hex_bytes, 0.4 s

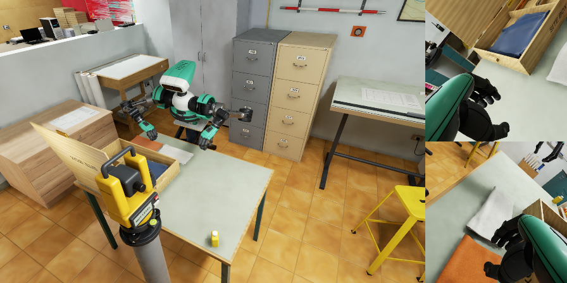R -455 967 1392, 5 100 -1, 88 -5 -47, 35, tips 15 22 124, 21 71 125, 4 72 125, -13 73 122, -28 75 109. L -51 859 1141, -3 100 -2, 83 3 56, 41, tips 15 -19 124, 21 -74 125, 4 -75 125, -12 -75 122, -28 -78 109. Base. Camera 1862, -1 59 81, 100 1 0

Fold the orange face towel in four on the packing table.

78E86FAF882C7DF7FEA3C800800800800800800800800800800800800800800800800800800800800800937800800800800800800800800800800800800800800800800800800
